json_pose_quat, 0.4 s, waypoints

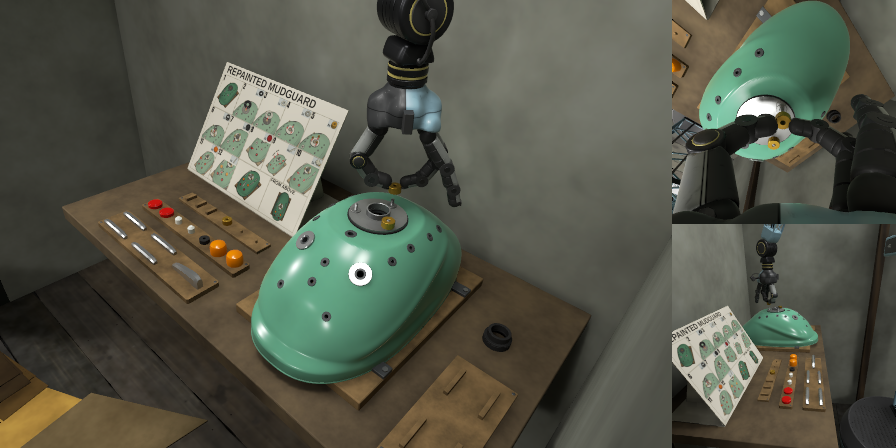R 748 -129 237, 3 -4 -100, 65 -76 5, 13, tips 0 -20 158, 30 96 176, 0 16 160, -30 95 177. Base. Camera 148 -490 626, 64 52 -57, 66 -74 7
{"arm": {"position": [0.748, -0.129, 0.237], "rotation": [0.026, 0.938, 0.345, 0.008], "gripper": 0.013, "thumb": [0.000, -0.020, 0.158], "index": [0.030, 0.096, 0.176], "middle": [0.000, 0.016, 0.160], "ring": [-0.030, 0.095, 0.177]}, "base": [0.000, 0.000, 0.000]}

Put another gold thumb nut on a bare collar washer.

{"arm": {"position": [0.747, -0.128, 0.220], "gripper": 0.000, "thumb": [0.000, -0.015, 0.156], "middle": [0.000, 0.008, 0.156], "ring": [-0.030, 0.095, 0.176]}}
